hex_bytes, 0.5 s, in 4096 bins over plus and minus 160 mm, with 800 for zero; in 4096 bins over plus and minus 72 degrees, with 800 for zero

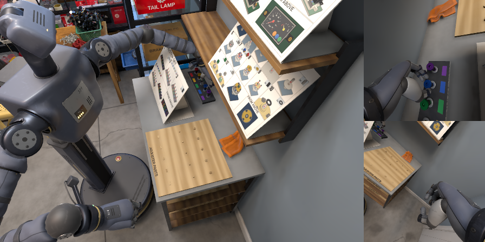R -178 730 165, 0 100 1, 93 0 38, 11, tips 17 28 107, 17 66 108, 6 43 74, -10 40 66, -21 39 60. L 144 1007 1011, -12 99 9, -83 -15 54, 27, tips 14 -26 124, 24 -67 125, 7 -68 125, -10 -43 56, -22 -42 51. Base. Camera 1082, -1 81 58, 100 1 0

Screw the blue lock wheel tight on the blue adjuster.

800800800800800800E0F8008008008008008008008008008008008008008008007F980A7F77FE8943ECB0E80680E8008007F28018008008008018188547F981984B800800800
